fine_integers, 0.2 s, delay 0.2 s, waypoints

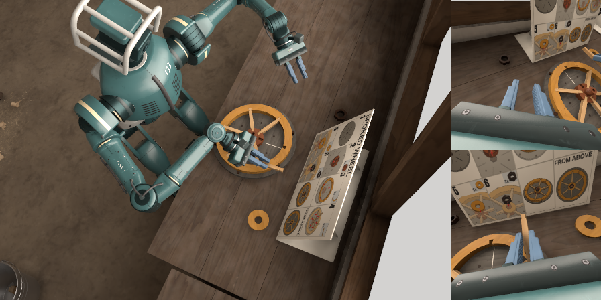R 533 58 889, 75 27 -60, 34 -94 0, 13. L 434 379 937, 72 -26 -65, -34 -94 0, 28. Base. Camera 889 -318 2081, -37 25 -90, 74 66 -12
53346,5781,88904,-26426,-4569,-13211,1267,43355,37939,93655,26861,-4623,12434,2811,0,0,0

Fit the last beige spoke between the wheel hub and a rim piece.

50815,10282,88901,-26168,-5247,-12975,0,43348,37918,93693,26852,-4623,12439,2811,22,-19,1
